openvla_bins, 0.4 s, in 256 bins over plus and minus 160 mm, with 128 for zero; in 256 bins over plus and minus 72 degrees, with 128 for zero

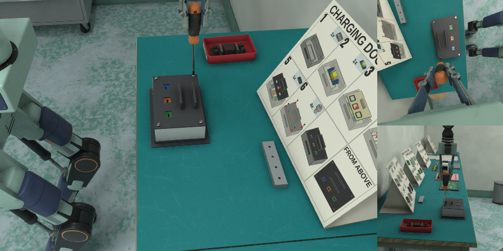R 14 -251 845, 0 68 73, -98 13 -12, 31. Base. Camera 687, 0 -68 -74

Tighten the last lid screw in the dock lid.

125 127 126 128 181 185 0 128 128 128
